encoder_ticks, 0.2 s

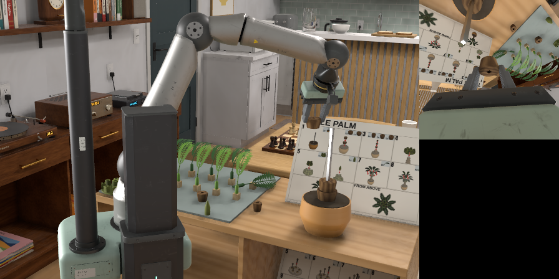R joints 76 20 -34 88 40 84 72, 46 -509 327, 49 -7 -87, 14 99 0, 41. Torso joints 515. Base. Camera -1272 202 686, 92 -28 -28, -28 -96 2
2914,2270,1665,3048,2504,3004,2864,41,515,0,0,2048

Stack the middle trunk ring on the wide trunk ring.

2977,2304,1654,2964,2513,3089,2829,32,515,0,0,2048
